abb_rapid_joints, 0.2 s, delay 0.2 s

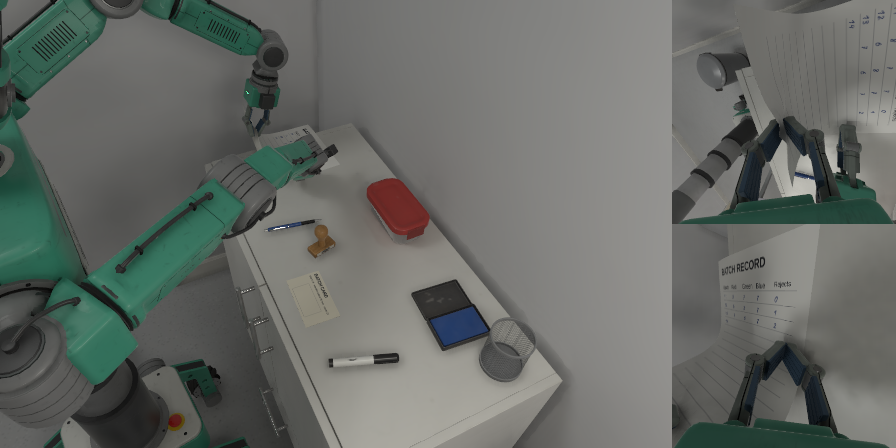R joints 93 -23 25 38 16 -29 24, 641 185 834, 21 63 -75, -24 -71 -66, 0. L joints 120 9 20 69 -23 -72 -82, 573 271 935, -29 4 -96, 95 -14 -29, 3. Torso joints 311. Base. Camera 161 -704 1709, 38 56 -73, 83 -56 1
T_ROB_R: MoveAbsJ [92.9,-22.9,25.4,37.6,16.1,-29.4,24.3], vmax, fine, tool0;
T_ROB_R: g_MoveTo 0.0;
T_ROB_L: MoveAbsJ [119.5,9.3,19.6,69.3,-23.4,-71.9,-81.7], vmax, fine, tool0;
T_ROB_L: g_MoveTo 2.5;
Set_torso [310.6];
Set_base [0.0,0.0,0.0];

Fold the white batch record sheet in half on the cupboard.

T_ROB_R: MoveAbsJ [92.4,-23.0,25.1,37.0,15.9,-29.7,24.4], vmax, fine, tool0;
T_ROB_R: g_MoveTo 0.3;
T_ROB_L: MoveAbsJ [119.4,9.3,19.6,69.1,-23.4,-72.0,-81.7], vmax, fine, tool0;
T_ROB_L: g_MoveTo 0.2;
Set_base [-0.1,0.0,0.0];
